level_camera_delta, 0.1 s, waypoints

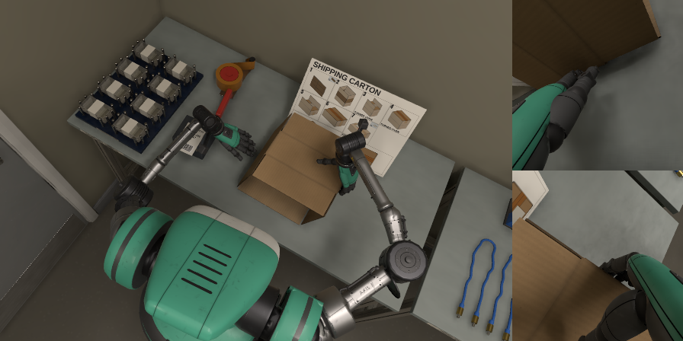R 335 1118 513, -39 89 24, 76 46 -47, 96, tips 15 -12 123, 21 106 124, 4 106 125, -13 107 122, -27 102 103. L -13 1276 673, -16 98 14, -98 -18 13, 30, tips 56 -104 75, 27 -143 97, 4 -153 102, -18 -145 98, -39 -123 85. Base. Camera 2122, 7 91 42, 100 -8 0

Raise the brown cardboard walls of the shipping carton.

R500502499500500500499t500501499i500500500m500500500r500500500 L501476501500499499499t500500500i500500500m500500500r501500500l500500500 B500500500
